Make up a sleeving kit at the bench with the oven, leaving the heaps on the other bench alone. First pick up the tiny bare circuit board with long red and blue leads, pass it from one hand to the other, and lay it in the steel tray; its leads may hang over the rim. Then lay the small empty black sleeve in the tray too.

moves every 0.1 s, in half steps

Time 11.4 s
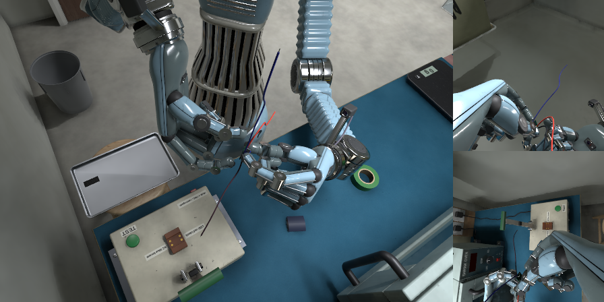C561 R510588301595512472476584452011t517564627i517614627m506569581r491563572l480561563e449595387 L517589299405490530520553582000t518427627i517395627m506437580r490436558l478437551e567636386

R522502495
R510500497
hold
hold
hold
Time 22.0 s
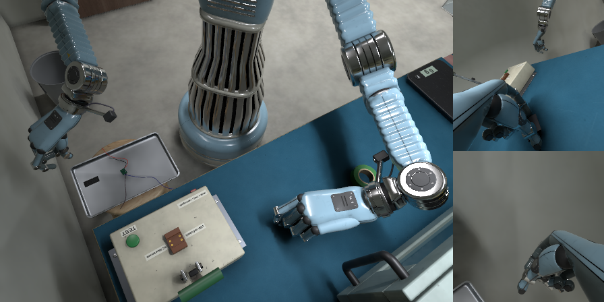C561 R404677336499600501431500428008t517567626i516612627m507570581r491563572l480561562e404611432 L552650293499599488600501506023t517444628i516378627m506431582r491437572l479439563e584603368

hold
hold
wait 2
Lt500489499i500512500
L500504500t499498500i500503500m501500499r500500499
Lt499495500i500506500m501501496r500500497l501500497
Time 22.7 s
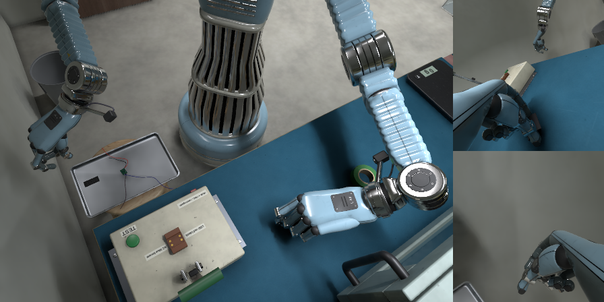C561 R404677336499600501431500428008t517567626i516612627m507570581r491563572l480561562e404611432 L552650292499599488600501506015t517439627i516384627m507431582r491437572l479439563e584603368

Lt499492499i501508499r500501496
Li501509499m500501496r500501496l501500496
Lt499493499m500501496r499500496l501500496
Lt499493499i501508500m500501496r499500496
Lm501501496r500500496l500500497
